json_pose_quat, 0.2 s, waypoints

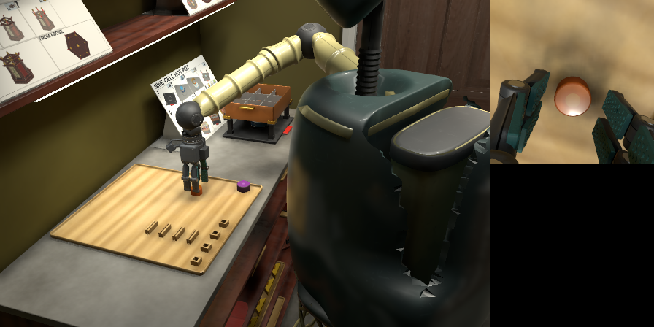R 633 40 51, 0 0 -100, 46 -89 0, 56. Base. Camera -477 794 828, 66 -58 -47, -67 -74 -3
{"arm": {"position": [0.633, 0.040, 0.051], "rotation": [0.001, 0.971, 0.238, -0.001], "gripper": 0.056}, "base": [0.000, 0.000, 0.000]}

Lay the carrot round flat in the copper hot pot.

{"arm": {"position": [0.633, 0.040, 0.037], "rotation": [0.000, 0.971, 0.239, -0.001]}}
